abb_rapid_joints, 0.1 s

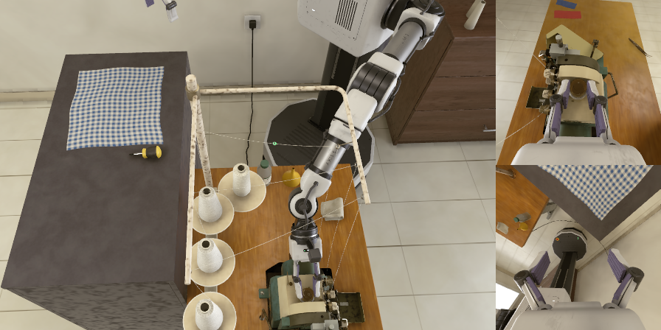R joints 152 6 79 0 -74 0, 585 -277 469, 0 9 -100, -5 -100 -9, 96. L joints 104 9 50 -76 -32 98, 826 470 195, 53 58 -62, 74 -67 0, 29. Torso joints 657. Camera 1110 535 1196, -38 -36 -85, -68 73 0
T_ROB_R: MoveAbsJ [152.5,5.8,78.5,-0.1,-73.9,0.1], vmax, fine, tool0;
T_ROB_R: g_MoveTo 96.0;
T_ROB_L: MoveAbsJ [104.3,9.1,49.7,-76.0,-32.3,98.3], vmax, fine, tool0;
T_ROB_L: g_MoveTo 29.4;
Set_torso [657.3];

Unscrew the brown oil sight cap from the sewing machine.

T_ROB_R: MoveAbsJ [152.6,5.8,78.6,-0.1,-73.9,0.1], vmax, fine, tool0;
T_ROB_L: MoveAbsJ [98.9,6.9,37.6,-65.5,-43.0,93.9], vmax, fine, tool0;
T_ROB_L: g_MoveTo 0.0;
